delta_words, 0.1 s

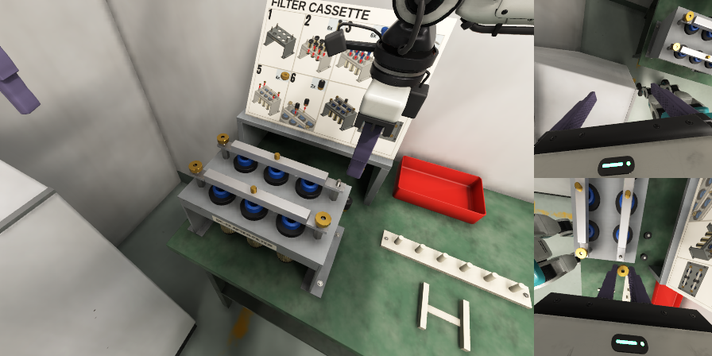R 165 317 306, 0 100 0, 48 0 88, 25. L -371 166 273, 0 100 0, 100 0 -5, 128. Base. Head 3 49. Camera 593, 0 76 65, 100 0 0

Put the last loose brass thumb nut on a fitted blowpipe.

R left 20 up 9 ccw 1 close 25 L right 0 E501500
